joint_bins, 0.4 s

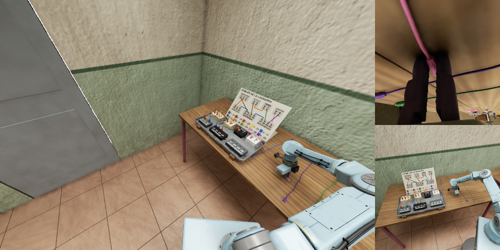R joints 72 75 59 89 131 -95 13, 444 -391 14, -30 -14 -94, 43 -90 0, 10. Torso joints 584. Base. Camera 24 190 741, 76 5 -65, 6 -100 0

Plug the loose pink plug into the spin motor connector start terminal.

128 124 128 129 132 127 128 0 128 128 128 128
